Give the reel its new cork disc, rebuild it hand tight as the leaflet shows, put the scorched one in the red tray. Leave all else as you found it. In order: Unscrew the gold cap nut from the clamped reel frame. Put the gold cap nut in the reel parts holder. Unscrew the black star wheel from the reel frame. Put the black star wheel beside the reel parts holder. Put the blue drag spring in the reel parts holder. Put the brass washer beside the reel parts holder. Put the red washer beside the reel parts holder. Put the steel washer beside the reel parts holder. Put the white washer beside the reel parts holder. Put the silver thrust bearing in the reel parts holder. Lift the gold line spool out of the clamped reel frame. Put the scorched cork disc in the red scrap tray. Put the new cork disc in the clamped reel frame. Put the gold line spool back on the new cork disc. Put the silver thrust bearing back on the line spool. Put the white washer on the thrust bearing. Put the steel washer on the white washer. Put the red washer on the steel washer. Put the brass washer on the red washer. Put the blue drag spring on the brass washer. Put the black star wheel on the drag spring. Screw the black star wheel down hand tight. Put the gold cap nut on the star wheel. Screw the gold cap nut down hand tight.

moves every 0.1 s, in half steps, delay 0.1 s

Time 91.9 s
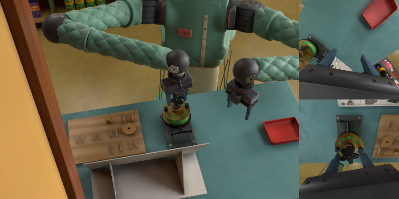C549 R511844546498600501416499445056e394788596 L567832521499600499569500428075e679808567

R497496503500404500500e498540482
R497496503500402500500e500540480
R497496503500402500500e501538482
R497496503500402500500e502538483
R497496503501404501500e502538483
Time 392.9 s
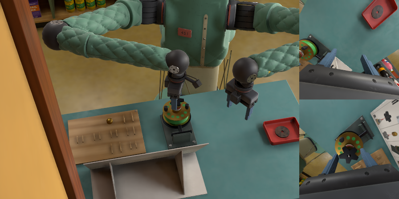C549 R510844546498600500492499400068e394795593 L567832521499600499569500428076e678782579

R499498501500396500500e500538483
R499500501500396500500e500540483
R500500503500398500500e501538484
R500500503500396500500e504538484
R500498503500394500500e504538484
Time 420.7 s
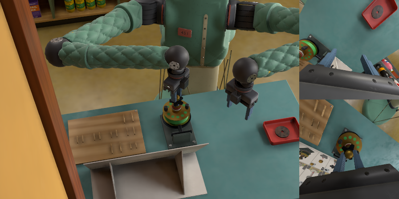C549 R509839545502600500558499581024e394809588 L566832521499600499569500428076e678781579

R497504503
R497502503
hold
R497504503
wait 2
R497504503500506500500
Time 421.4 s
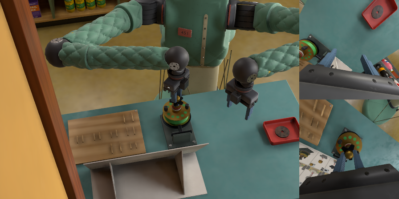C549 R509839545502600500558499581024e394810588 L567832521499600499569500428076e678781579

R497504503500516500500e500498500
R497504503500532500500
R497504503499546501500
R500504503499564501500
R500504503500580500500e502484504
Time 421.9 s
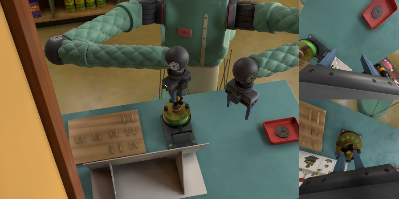C549 R509839545502600499588499548024e394806589 L566832521499600499569500428076e678781579

R499504504500590500500e502480507
R499504504500596500500e502482507
R499504504500598500500e503480506
R500504503500598500500e504478504
R500504503500600500500e504478504
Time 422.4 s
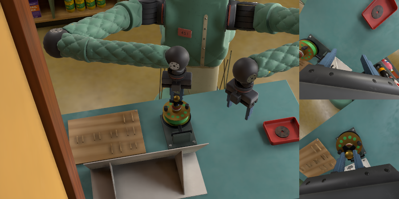C549 R509839546500600498595499470024e394798592 L566831521499600499569500428076e678781579

R500504503500600500500e504478504
R500504503500596500500e504478504
R500506503500600500500e506478506
R499506501500598500500e506478506
R499506501500598500500e507478507
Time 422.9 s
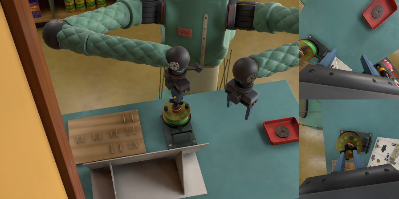C549 R510840546498600499523499403024e394789595 L567831521499600499569500428076e678781579

R500506503500598500500e507476507
R500506503500598500500e509476505
R499506504500598500500e509474505
R497504503500598500500e510474507
R497504503500598500500e511472508
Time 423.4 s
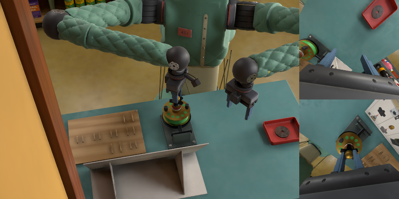C549 R511840546498600500443499418024e396780599 L567832521499600499569500428076e678781579

R499504504500598500500e513470510
R499504504500598500500e514470508
R499504504501600499500e516470507
R499504504501598499500e517468508
R499504504501598501500e520468508
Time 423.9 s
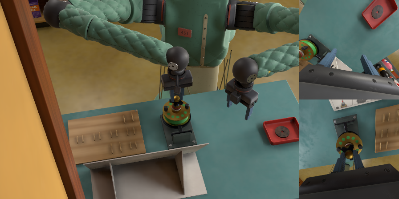C549 R511840545500600502400499507024e399769604 L566832521499600499569500428076e678781579

R499504504501598501500e523468508
R499504504500600500500e523464511
R499504504500600500500e526462511
R499504504500598500500e527464509
R499504504500594500500e530464509
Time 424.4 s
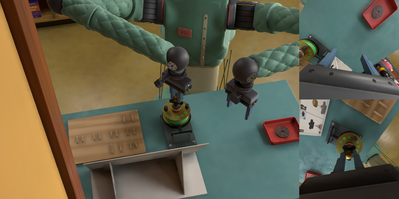C549 R510840544501600502445500584024e404757610 L566831521499600499569500428076e678781579

R500504503500588500500e530466509
R500504503500572500500e528472505
R500504503501556501500
R500504503500538500500
R500502503500522500500
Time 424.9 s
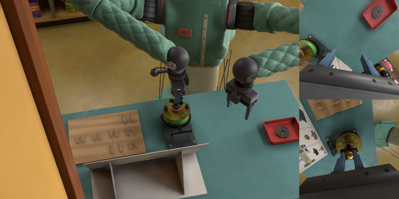C549 R509840544502600501494499600024e410749614 L566832521499600499569500428076e678781579

R500502503500512500500
hold
hold
R500500503
R500496503
hold
R500494503
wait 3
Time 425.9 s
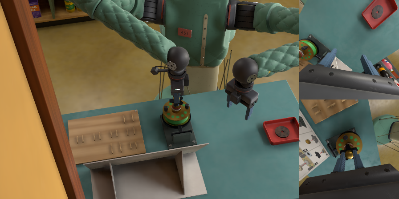C549 R509840545501600501499499600024e410748615 L566831521499600499569500428076e678781579

R499496501501500499514
R499498501501500499512
R500500503
R499500501500492500500
R497500503500482500500
R497498503500466500500
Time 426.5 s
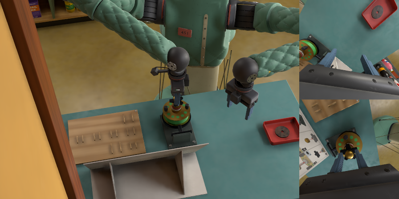C549 R510840544502600501493499600036e409749614 L567832521499600499569500428076e678781579

R497498503500448500500
R497498503499428499500
R499498504499414499500e478548471
R497498503500404500500e482548469
R500496503500396500500
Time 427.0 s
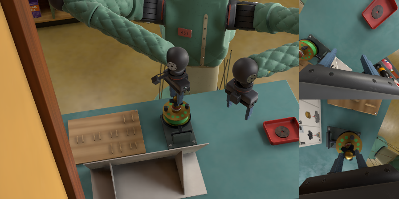C549 R510840545501600502422499563036e403759609 L566831521499600499569500428076e678781579

R500498503500396500500
R499498501500398500500e485554469
R497500503500396500500e485550472
R499498504500396500500e488550472
R499498504500396500500e488550472
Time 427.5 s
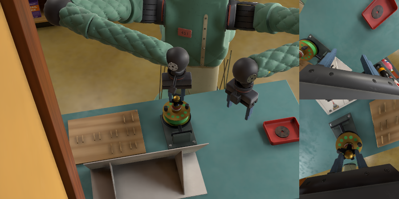C549 R511840546498600502405499470036e398772603 L566832521499600499569500428076e678781579

R499500501500396500500e490550473
R499498501500396500500e491550475
R499498501500398500500e492548476
R500498503501396499500e494546477
R500498503501398499500e495544479
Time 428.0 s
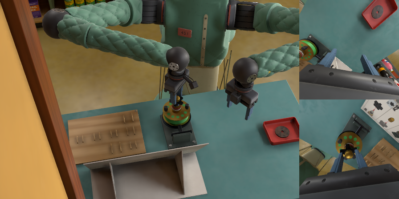C549 R510840546498600500464499407036e395783598 L566832521499600499569500428076e678781579

R499498501500398500500e497544477
R499498501500396500500e497544477
R499498504500394500500e498544479
R499498504500398500500e498542482
R499496501500398500500e501542482
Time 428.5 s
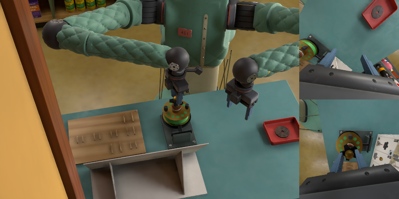C549 R509840546499600498558499418036e394793594 L566832521499600499569500428076e678781579

R499496501500396500500e501540482
R497498503500398500500e501540482
R499498501500396500500e502540483
R500500503500398500500e502540483
R500498503500396500500e504538484
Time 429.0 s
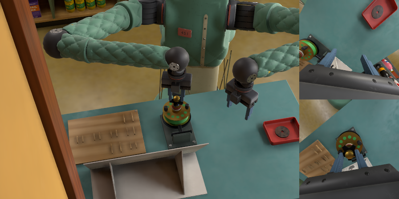C549 R509840546501600498600499503036e394802591 L566832521499600499569500428076e678782579

R497496503500400500500e504534484
R497498503500408500500e503536486
R499498501500422500500e504530487
R499500501500438500500e504526490
R499496501500460500500
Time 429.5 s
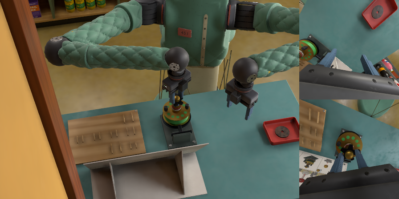C549 R509840545502600499567499574036e394809588 L566832521499600499569500428076e678781579

R499496504500474500500
hold
R497498503500498500500
R497498503500500500464
hold
hold
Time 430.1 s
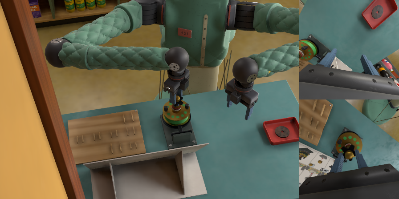C549 R509840545502600500558499581034e394810588 L566832521499600499569500428076e678781579

hold
hold
hold
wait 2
R500496503500508500500
R499496504500516500500
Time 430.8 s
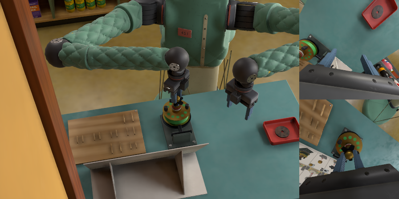C549 R509840545502600500560499580024e394809588 L566832521499600499569500428076e678781579

R497496503500530500500
R497496503500546500500
R499496501500564500500e500484503
R499496501500580500500e502478504
R499496501499590501500e503480506
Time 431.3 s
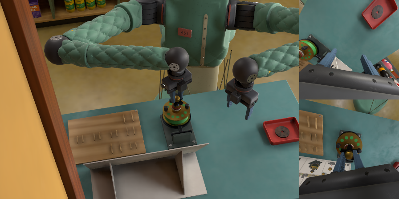C549 R509840545502600499591499541024e394805589 L566831521499600499569500428076e678781579

R499496501499594501500e503478506
R499496501500598500500e503476506
R499496501500600500500e503474506
R499498501499598501500e504476507
R497498500499598501500e504476507
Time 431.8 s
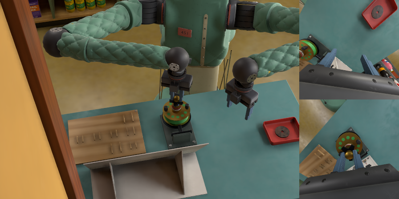C549 R509840546500600498588499452024e394797592 L567832521499600499569500428076e678781579

R497498500499598501500e504476507
R497498500499596501500e504474507
R497498500500598500500e506474506
R496498502500598500500e507474507
R496498502499598501500e509472508
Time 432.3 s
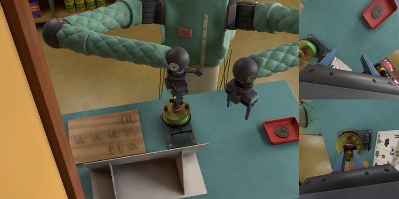C549 R510840546499600499514499401024e394789596 L567831521499600499569500428076e678781579

R496498502499600501500e509472508
R496498502500600500500e510470507
R496498502500598500500e511470508
R496498502500596503500e514470508
R497498503501598501500e514468508
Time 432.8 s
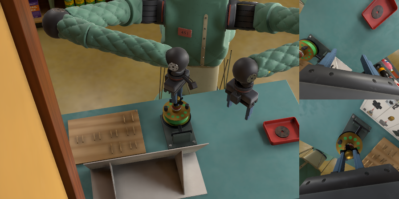C549 R511840546498600501428499430024e396779600 L567832521499600499569500428076e678782579

R497498503500598500500e514466508
R497498503499598501500e516466510
R499498504500600500500e519466510
R499498504500600500500e519466510
R499496504501600501500e521464509
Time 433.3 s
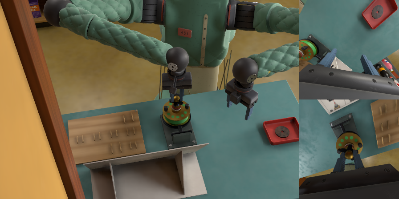C549 R511840545500600502402499517024e399768605 L566831521499600499569500428076e678781579

R499496504501596501500e523464511
R499498504500596500500e524462512
R499498504500596500500
R499498504500592500500
R499498504500586500500
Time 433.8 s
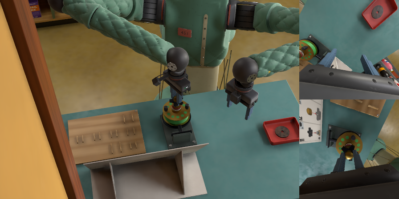C549 R510840544502600501461500592024e405756611 L567832521499600499569500428076e678781579

R499498504501572501500
R499498504501554501500e524476504
R500498503500534500500e518484501
R500498503500520500500
R500498503500510500500
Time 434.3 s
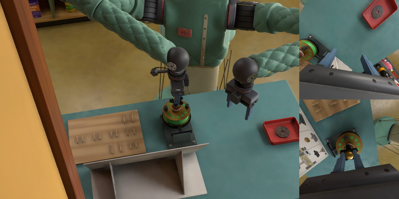C549 R509841545502600501499499600024e410749614 L566832521499600499569500428076e678781579

hold
hold
hold
R500498503500500500515
R500498503500500500512
hold
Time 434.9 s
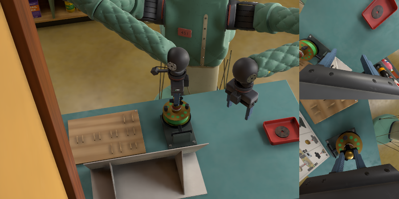C549 R510841545501600501500499600039e410748614 L567832521499600499569500428076e678781579

hold
R497496503500498500500
R497496503500490500500
R497498503499482499500
R499498501499466499500
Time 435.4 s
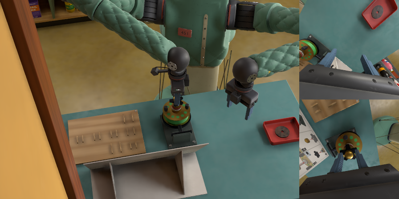C549 R510841545502600501493499600036e409750614 L567832521499600499569500428076e678781579

R499498501500448500500
R499498504501430501500
R499498501500412500500
R499498501501404499500e478552468
R497498503500400500500e482550469
